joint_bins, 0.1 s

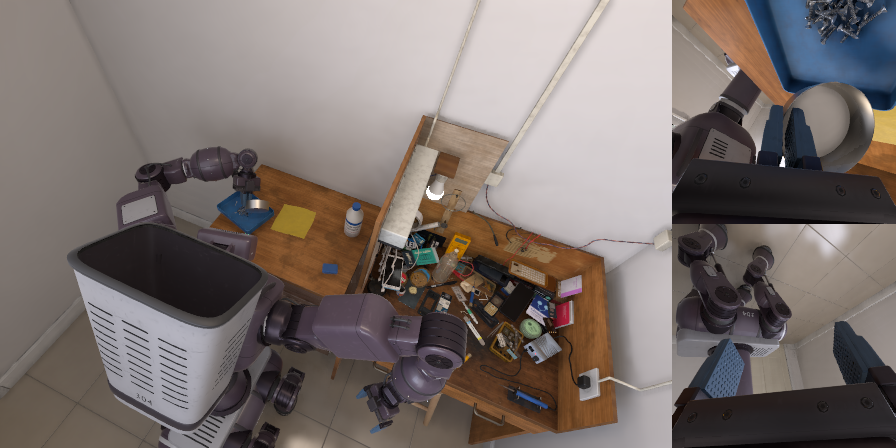R joints 34 129 -99 133 -54 23 -165, 131 -509 791, -40 29 -87, -71 -70 9, 94. L joints 89 69 -51 105 121 -106 113, 597 204 952, -57 -17 -80, 67 -67 -33, 7. Torso joints 114. Camera -107 -393 2006, 58 18 -80, 39 -92 8

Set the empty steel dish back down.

128 129 128 128 128 128 127 255 143 121 114 122 120 131 121 0 127
